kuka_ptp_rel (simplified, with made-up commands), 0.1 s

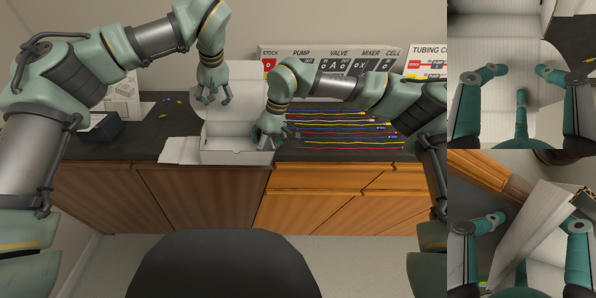R joints 105 34 -95 99 -110 106 121, 502 -143 16, 1 6 -100, 0 100 6, 65, tips 0 -37 146, 37 20 146, -37 20 147. L joints 110 14 -84 82 -135 114 150, 605 28 155, 47 0 -88, -44 87 -24, 50, tips 0 33 146, 28 -16 147, -29 -17 147. Torso joints 294. Base. Head 0 43. Camera 107 -1 380, 73 0 -68, 0 -100 0

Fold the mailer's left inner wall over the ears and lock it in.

R: GRIP(81.1)
R: SET_thumb({thumb_x 0.0, thumb_y -1.2, thumb_z 0.1})
R: SET_index({index_x -0.2, index_y 1.0, index_z 0.1})
R: SET_middle({middle_x 1.0, middle_y 0.4, middle_z -0.7})
L: PTP_REL {A1 0.86, A2 1.90, A3 0.69, A4 4.03, A5 1.31, A6 2.06, A7 1.12}
L: GRIP(52.7)
L: SET_thumb({thumb_x 0.0, thumb_y 1.0, thumb_z 0.0})
